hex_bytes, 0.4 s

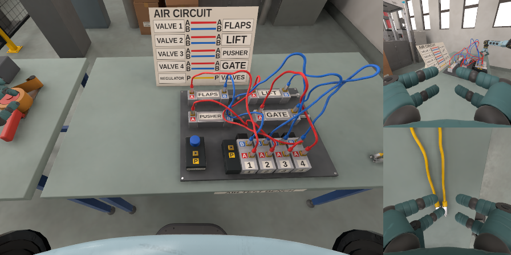R 683 551 238, 9 100 0, 6 -1 -100, 26, tips 19 -21 110, 19 21 109, -19 21 109, -19 -12 124. L -422 313 307, 87 0 50, 50 0 -87, 26, tips 19 21 109, 19 -21 109, -19 -21 109, -19 21 109. Base. Head 0 57. Camera 1411, 0 84 54, 100 0 0

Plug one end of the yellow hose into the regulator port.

87E82987882880477EC448008008008008008008008008008007BE827800800800800800800C59800800800800800800800800800800800800800800800800800
